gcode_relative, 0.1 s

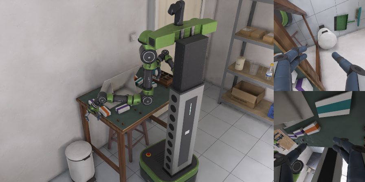R 395 -95 962, -31 49 -81, -24 -87 -44, 69, tips 0 -43 146, 12 42 147, -12 42 147. L 309 596 829, 17 3 -98, 26 96 7, 65, tips 0 42 146, 12 -40 146, -12 -40 147. Base. Camera -1218 1221 2168, 68 -48 -55, -57 -82 0

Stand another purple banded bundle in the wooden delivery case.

T1 G91 G1 X-11.2 Y21.6 Z-3.0 A-0.2 B-4.2 C4.3 S68.9
T2 G91 G1 X0.0 Y0.0 Z0.0 A0.0 B0.0 C0.0 S65.8
